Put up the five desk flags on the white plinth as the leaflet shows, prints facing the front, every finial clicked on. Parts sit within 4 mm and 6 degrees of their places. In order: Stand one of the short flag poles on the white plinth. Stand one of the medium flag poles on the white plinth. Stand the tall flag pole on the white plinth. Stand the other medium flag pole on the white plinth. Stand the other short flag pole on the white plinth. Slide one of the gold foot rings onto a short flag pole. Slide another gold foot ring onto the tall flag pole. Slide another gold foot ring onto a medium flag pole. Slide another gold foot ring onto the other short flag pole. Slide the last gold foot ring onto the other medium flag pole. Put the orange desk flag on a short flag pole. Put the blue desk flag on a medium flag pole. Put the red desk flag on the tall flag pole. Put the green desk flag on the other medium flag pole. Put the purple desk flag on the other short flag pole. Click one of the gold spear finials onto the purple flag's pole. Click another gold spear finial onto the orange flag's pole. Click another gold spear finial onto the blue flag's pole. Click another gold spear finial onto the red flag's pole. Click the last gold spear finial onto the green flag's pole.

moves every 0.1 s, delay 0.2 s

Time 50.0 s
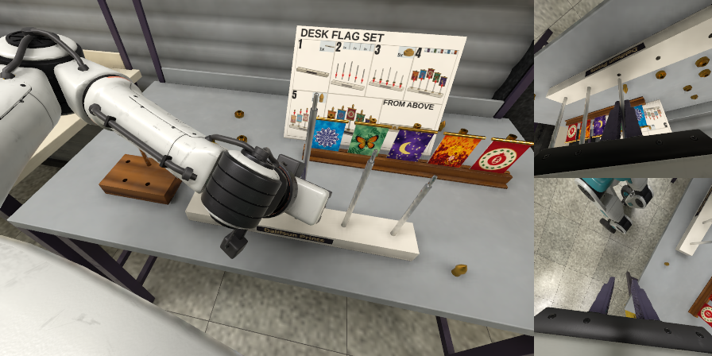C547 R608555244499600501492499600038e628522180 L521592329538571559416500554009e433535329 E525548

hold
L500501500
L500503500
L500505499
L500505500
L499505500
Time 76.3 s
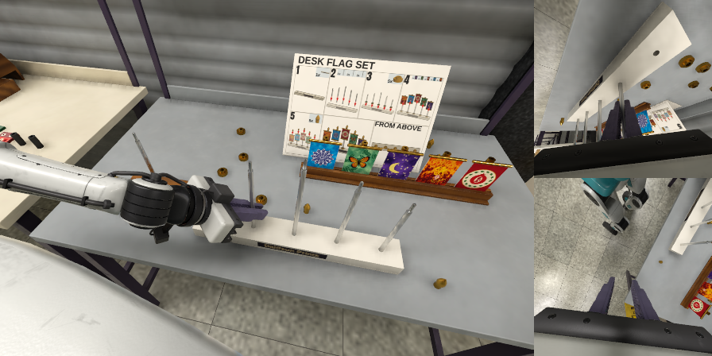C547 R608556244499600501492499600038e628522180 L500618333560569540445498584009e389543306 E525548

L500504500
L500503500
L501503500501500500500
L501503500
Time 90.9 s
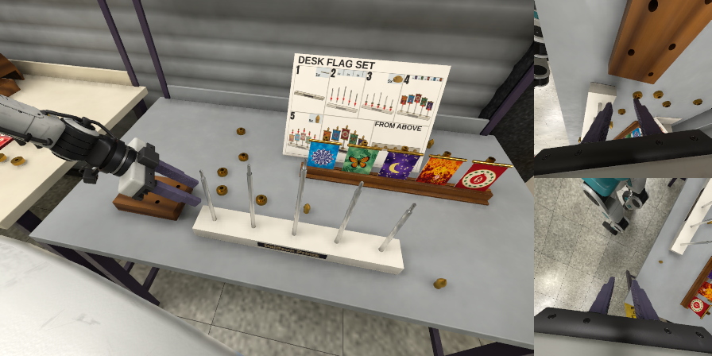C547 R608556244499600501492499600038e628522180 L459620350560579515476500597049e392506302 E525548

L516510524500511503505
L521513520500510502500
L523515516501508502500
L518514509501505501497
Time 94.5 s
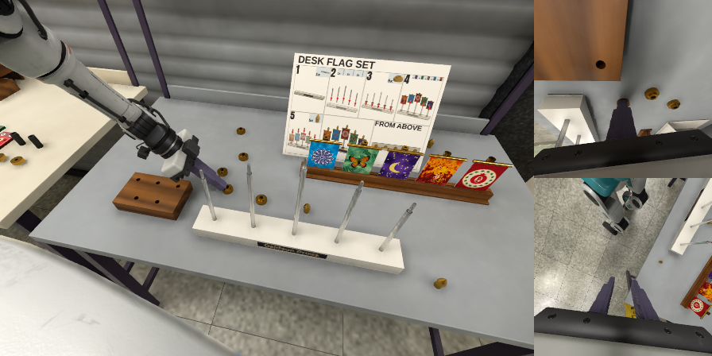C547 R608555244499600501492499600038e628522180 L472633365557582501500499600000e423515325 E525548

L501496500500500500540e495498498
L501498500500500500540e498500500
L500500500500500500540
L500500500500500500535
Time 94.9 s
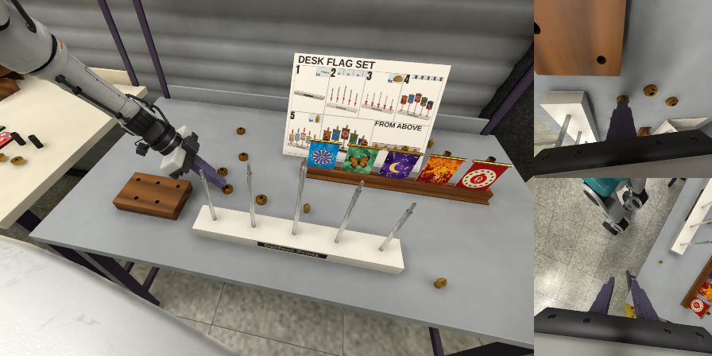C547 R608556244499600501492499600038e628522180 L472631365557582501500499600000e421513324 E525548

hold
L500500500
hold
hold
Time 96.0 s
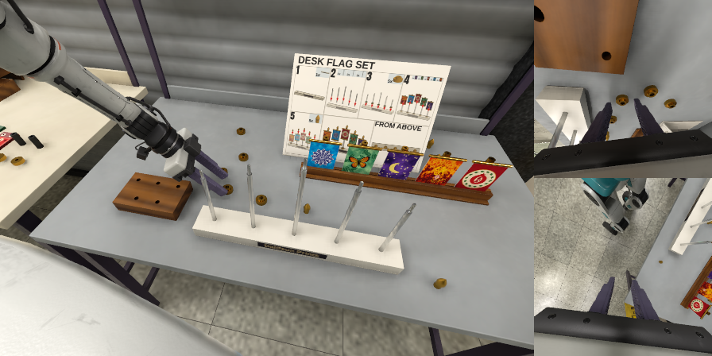C547 R608556244499600501492499600038e628522180 L473632365556582505491500600051e421513323 E525548

L504503502500489500500
L503503501499492500500
L502504500
L501506500500499500500
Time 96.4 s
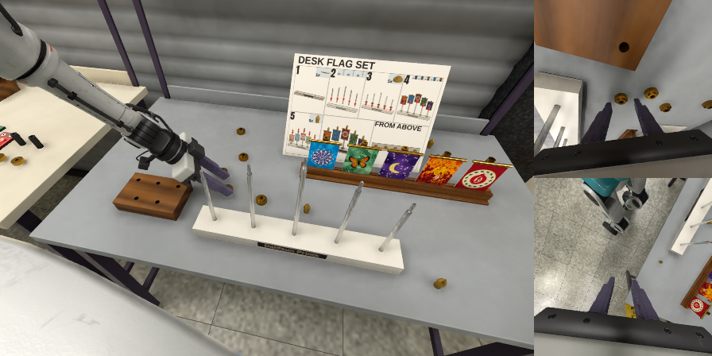C547 R608556244499600501492499600038e628522180 L475632366555582515473500596051e417513322 E525548

L500506500
L500504500
L499503500
L499502500
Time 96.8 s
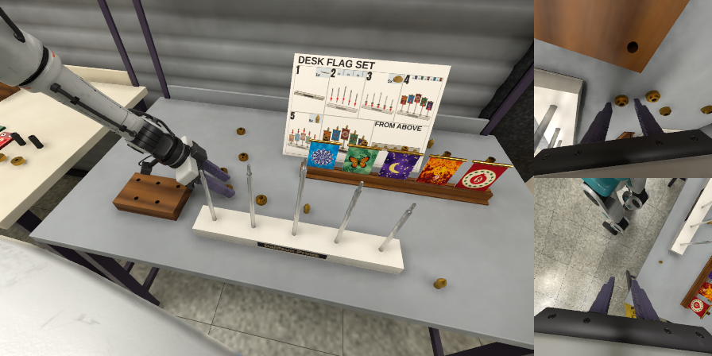C547 R608556244499600501492499600038e628522180 L476635366555582517470501595051e417515322 E525548

hold
L500500500
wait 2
L500500500500500500490
L500499499
hold
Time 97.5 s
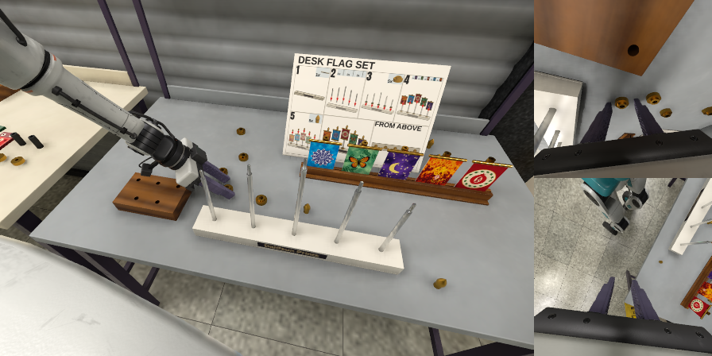C547 R608556244499600501492499600038e628522180 L476636366555582517470501595051e416516322 E525548

hold
hold
hold
L500500500500500500460
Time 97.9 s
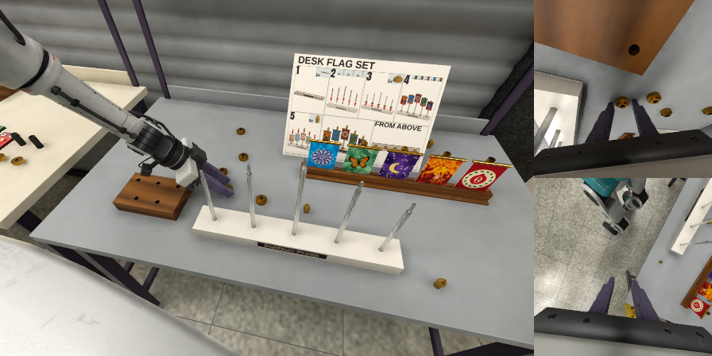C547 R608556244499600501492499600038e628522180 L476635365555582517470501595041e416516322 E525548

hold
hold
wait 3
L500494500
L500487500
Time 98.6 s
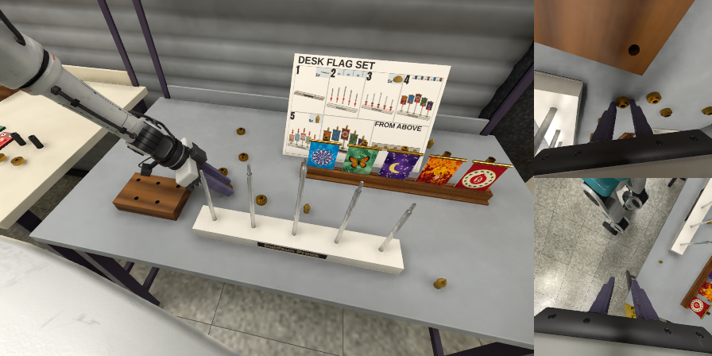C547 R608556244499600501492499600038e628522180 L476635365555582517470501595031e416516322 E525548

L501478500
L501470501
L500464500
L499461500
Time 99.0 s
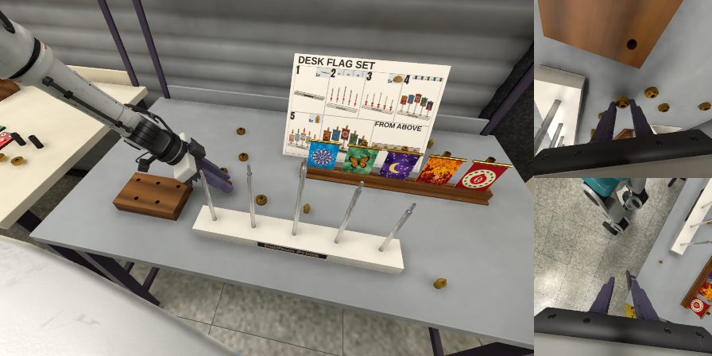C547 R608556244499600501492499600038e628522180 L476630366555582517470500595031e416511321 E525548

L498461500e500470484
L498462500e496475483
L499463499e496477482
L499463499e496478481
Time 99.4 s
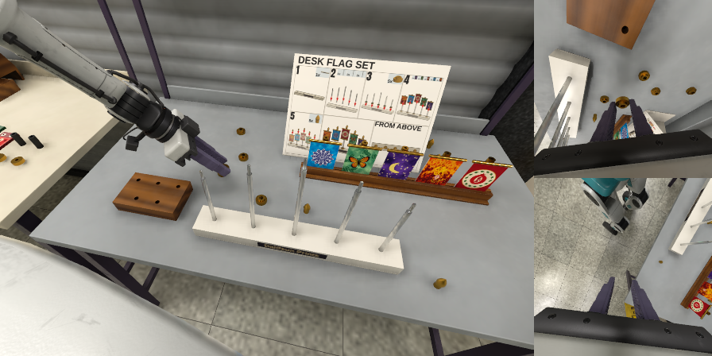C547 R608556244499600501492499600038e628522180 L475613366555582517470500595031e418496315 E525548

L499462497e495478480
L499462494500500500500e493479478
L499466487500499500500e490480474
L499470479500497500500e488482471
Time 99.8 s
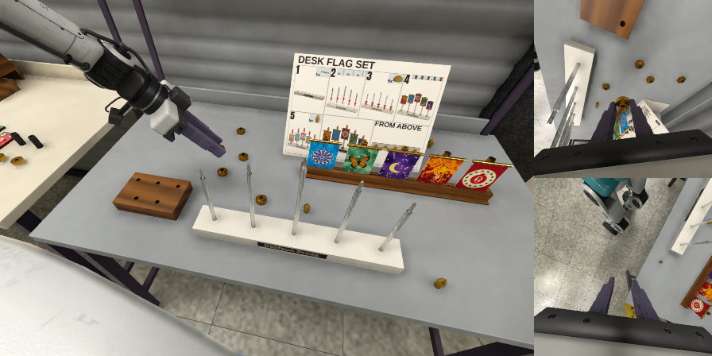C547 R608556244499600501492499600038e628522180 L475596365555582517470500595031e415486306 E525548

L500475472500497500500e487483468
L500479468500497500500e487485467
L500483467499496500500e487487467
L499487466499497500500e488490468
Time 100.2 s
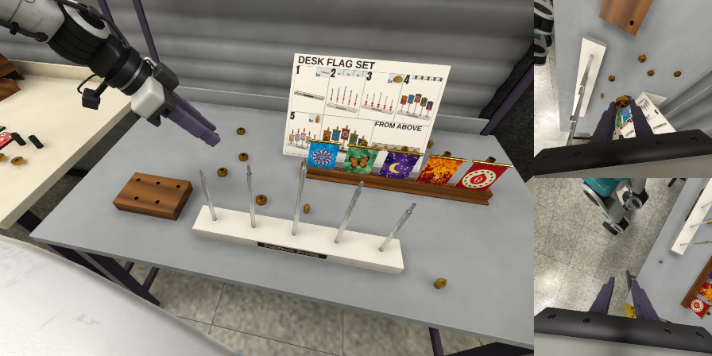C547 R608556244499600501492499600038e628522180 L474582356554582520466500594031e410478293 E525548

L496498465e485497473
L494509467e483504481
L496511480e488505492
L498509493
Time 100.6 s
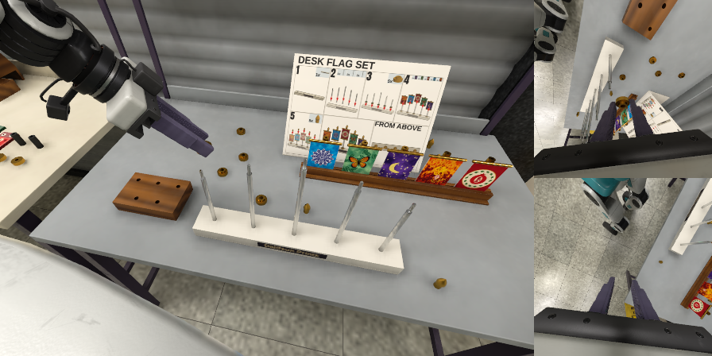C547 R608556244499600501492499600038e628522180 L473577341553582522462500592031e404474279 E525548

L500506498
L501504499
hold
hold
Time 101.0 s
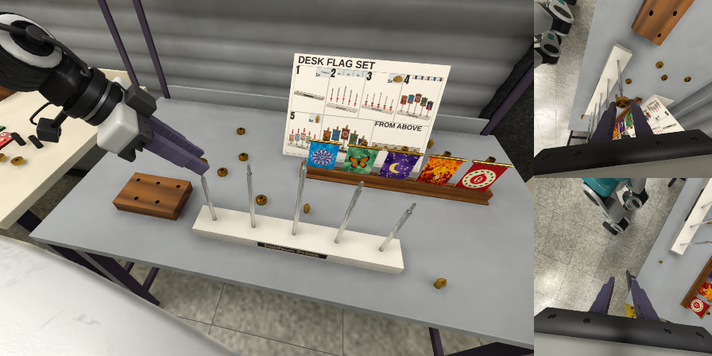C547 R608556244499600501492499600038e628522180 L472581335553582521462500593031e400475277 E525548

L500500500
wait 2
L500501500
L499502501
L499503501
L500503500
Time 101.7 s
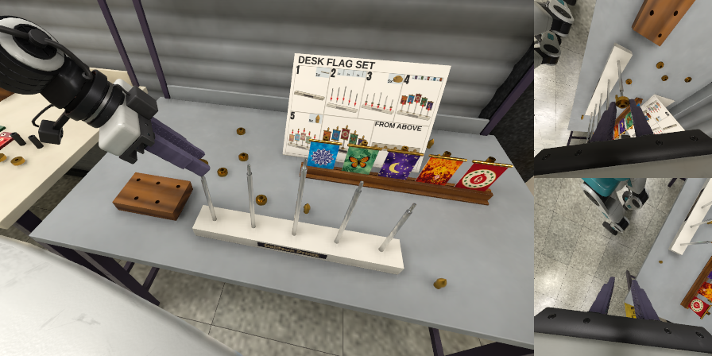C547 R608556244499600501492499600038e628522180 L472582335553582521462500593031e400475278 E525548

hold
L500501499
L500502499
L500503500
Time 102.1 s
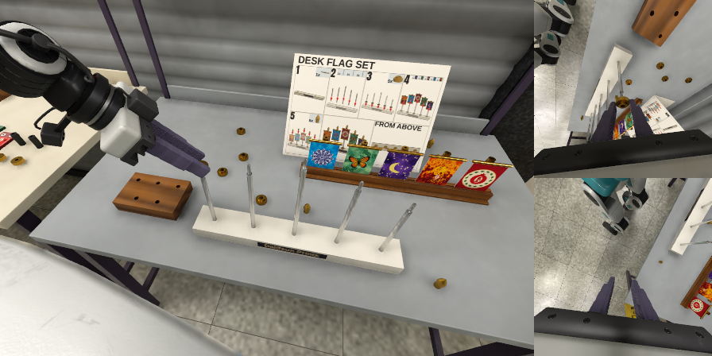C547 R608556244499600501492499600038e628522180 L472583335553582521462500593031e400476279 E525548

L500504500
L500505501
L500506501
L500506501
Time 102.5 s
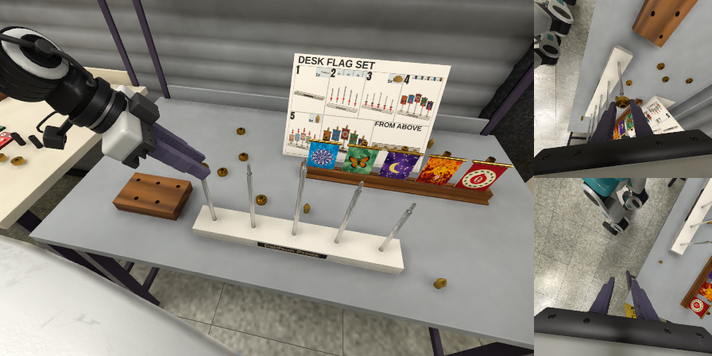C547 R608556244499600501492499600038e628522180 L472584335553582521462500593031e400477280 E525548

L500506500
L500505500
L500504500500499500500
L500503500
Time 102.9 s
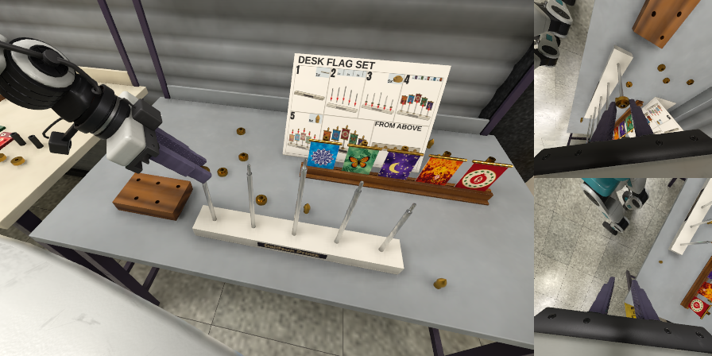C547 R608556244499600501492499600038e628522180 L472587336553582521462500593031e400478282 E525548

L500502500
L500502500
hold
L500501500
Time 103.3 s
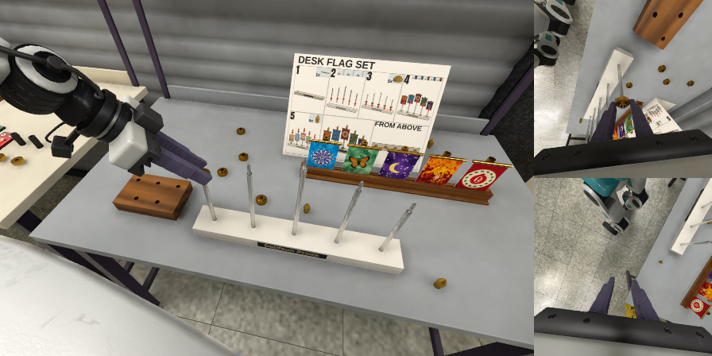C547 R608556244499600501492499600038e628522180 L472588336553582522461500592031e400478283 E525548

L500501500
L500502500
L500502500
L500500500
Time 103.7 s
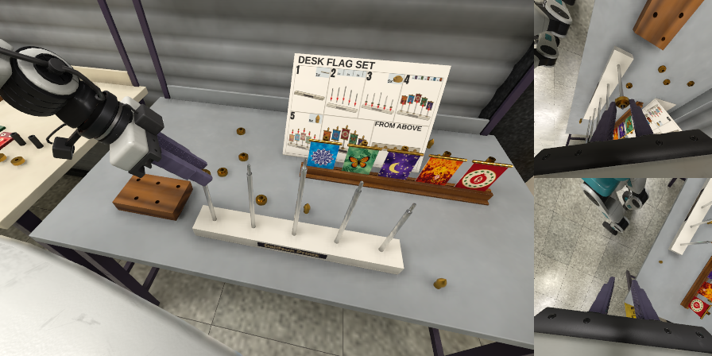C547 R608556244499600501492499600038e628522180 L472589336553582522461500592031e400479284 E525548

hold
L500500500
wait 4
L500500499
hold
hold
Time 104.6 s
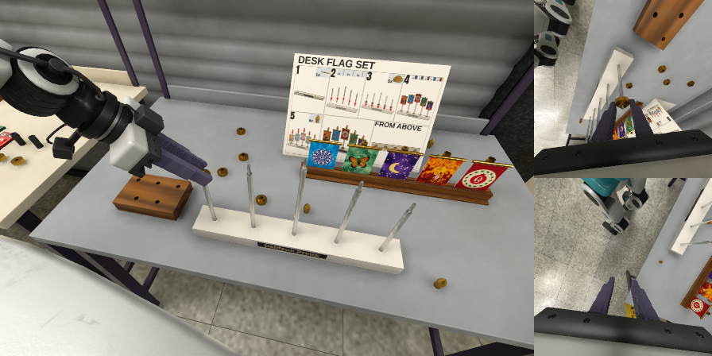C547 R608556244499600501492499600038e628522180 L472589336553582522461500592031e400479284 E525548

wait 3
L500501500
L500502499
hold
L500500500
hold
hold
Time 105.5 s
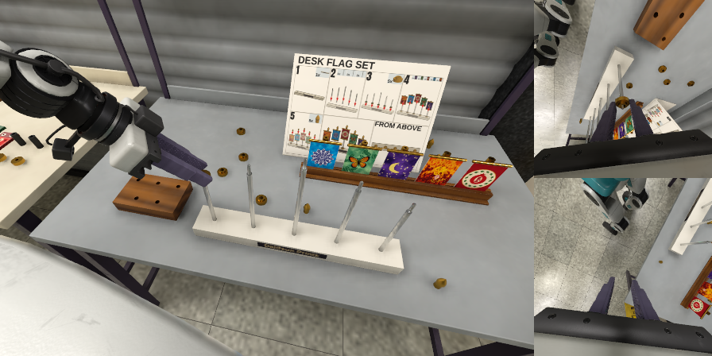C547 R608556244499600501492499600038e628522180 L472589335553582522461500592031e400479284 E525548

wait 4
L499500500
hold
hold
hold
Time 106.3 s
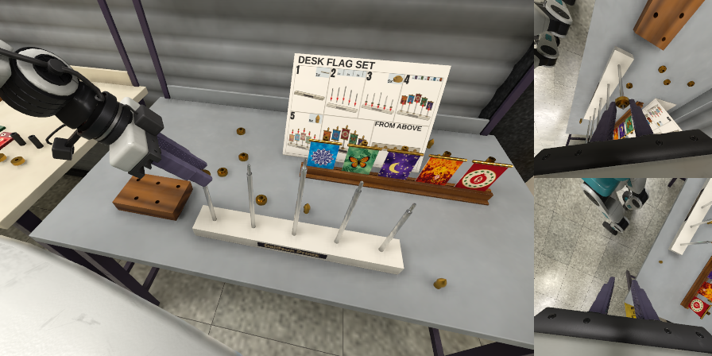C547 R608556244499600501492499600038e628522180 L472589335553582522461500592031e400479283 E525548

hold
L499501500
hold
L499502500
L500503500
L500500500
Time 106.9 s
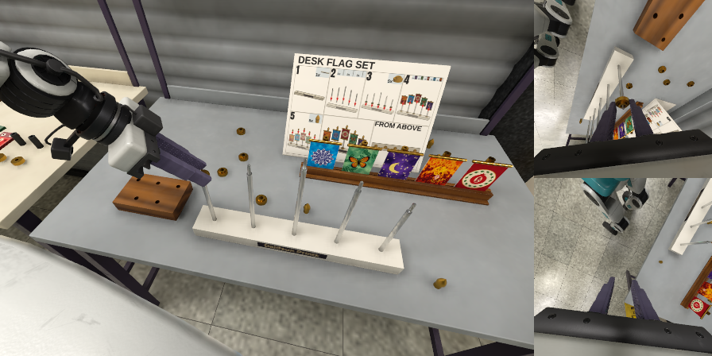C547 R608556244499600501492499600038e628522180 L471589335553582522461500592031e399479283 E525548

hold
hold
hold
hold
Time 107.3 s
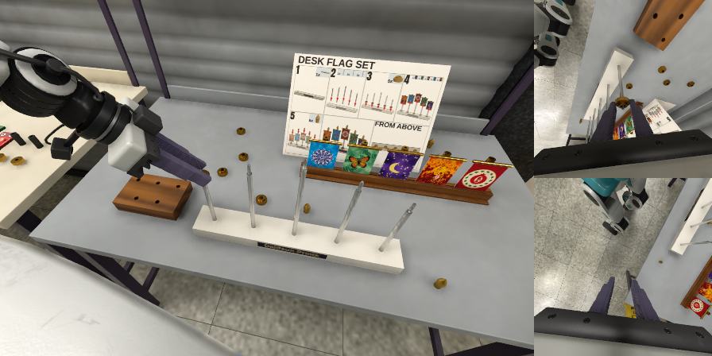C547 R608556244499600501492499600038e628522180 L471589335553582522461500592031e400479283 E525548

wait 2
L500501499
hold
L500502500
hold
L500501500
L500501500
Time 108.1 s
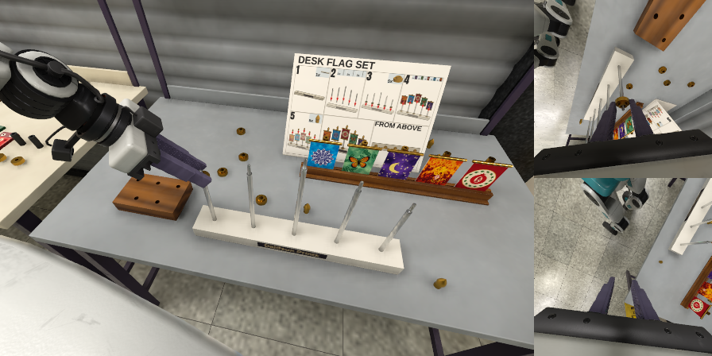C547 R608556244499600501492499600038e628522180 L471589335553582522461500592031e400479284 E525548

L500502500
L500502500
hold
L500501500
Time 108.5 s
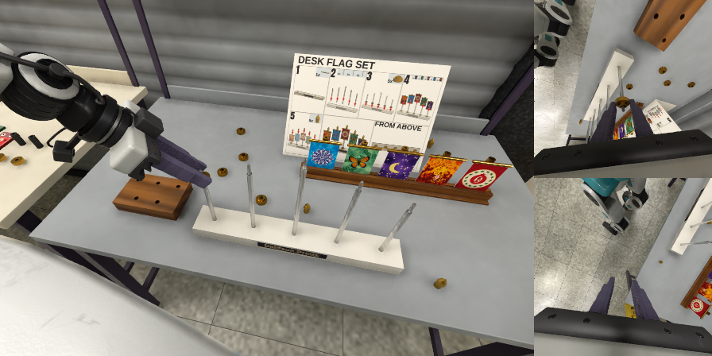C547 R608556244499600501492499600038e628522180 L471590335553582522461500592031e399479284 E525548

L500502500
hold
L500501500
L500502500
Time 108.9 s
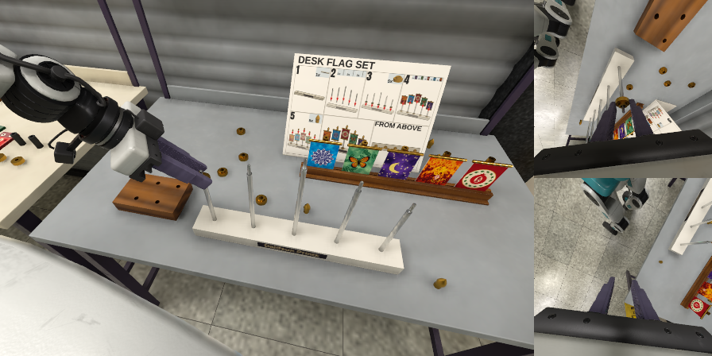C547 R608556244499600501492499600038e628522180 L471591335553582522461500592031e399480285 E525548

hold
L500501500
L500501500
L500502500
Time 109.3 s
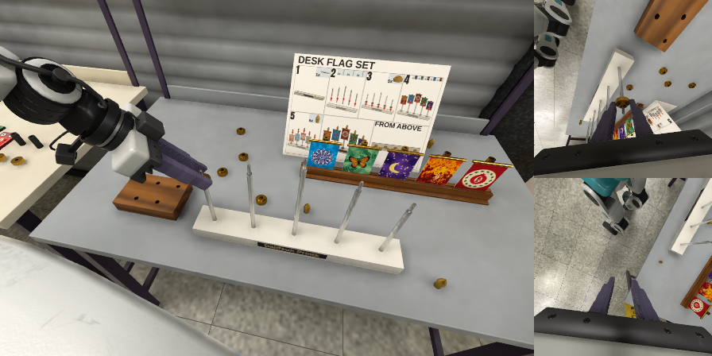C547 R608556244499600501492499600038e628522180 L471591335553582522461500592031e399480285 E525548

hold
L500501500
L500501500
L500502500
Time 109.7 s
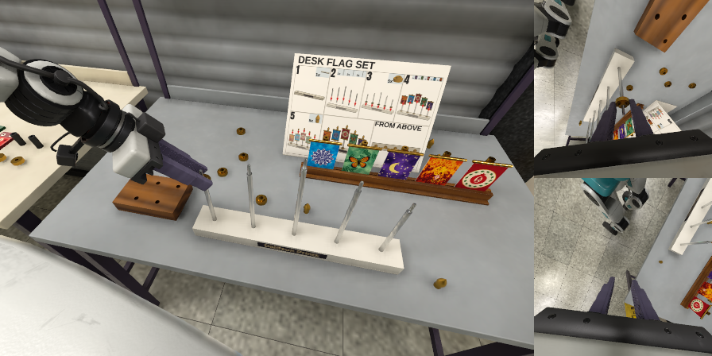C547 R608556244499600501492499600038e628522180 L471592335553582522461500592031e399481286 E525548

hold
L500501500
L500502500
hold
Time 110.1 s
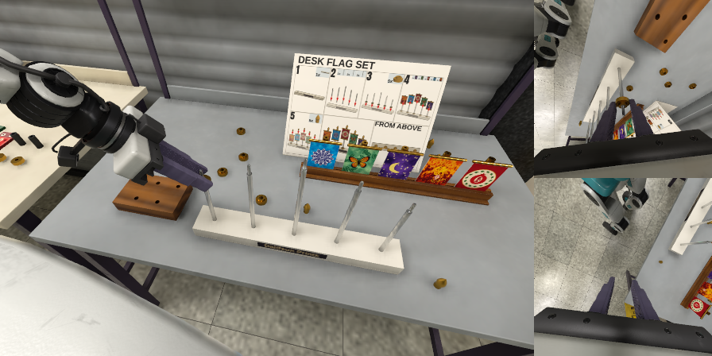C547 R608556244499600501492499600038e628522180 L471593335553582522462500592031e399481286 E525548

L500501500
L500501500
L500502500
hold
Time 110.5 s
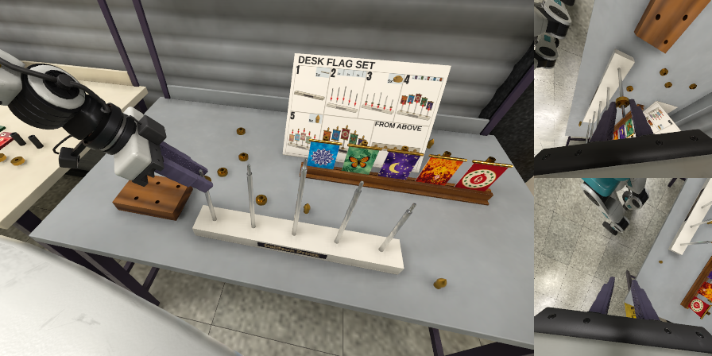C547 R608556244499600501492499600038e628522180 L471593335553582522461500592031e399481287 E525548

L500501500
L500501500
L500502500
hold
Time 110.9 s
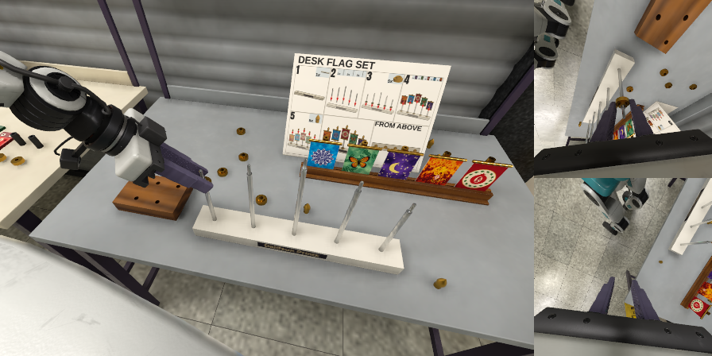C547 R608556244499600501492499600038e628522180 L471594335553582522461500592031e399482287 E525548

L500501500
L500502499
hold
L500501500
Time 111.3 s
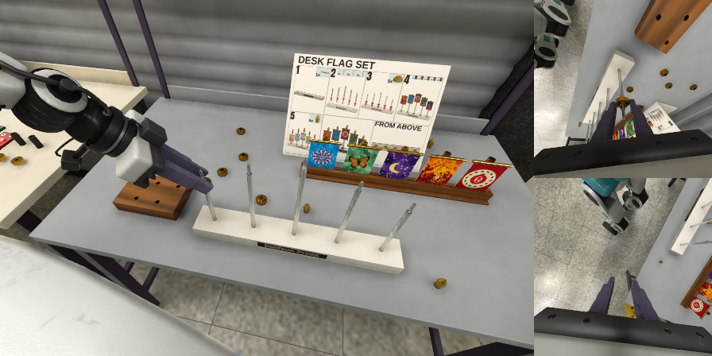C547 R608556244499600501492499600038e628522180 L471595335553582522461500592031e399482288 E525548

L500501500
L500502500
L500502500
hold
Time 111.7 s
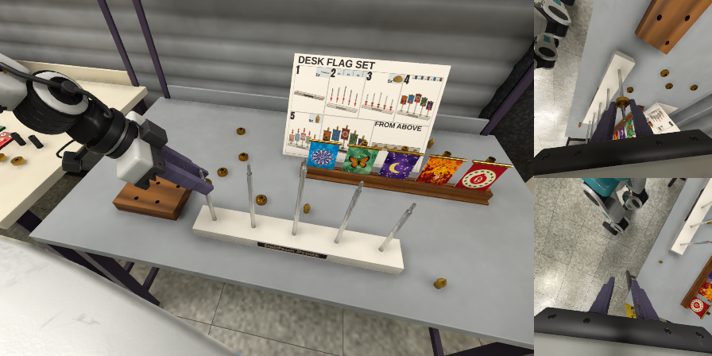C547 R608556244499600501492499600038e628522180 L471595335553582522461500592031e399482288 E525548

L500501500
L500502500
hold
L500501500
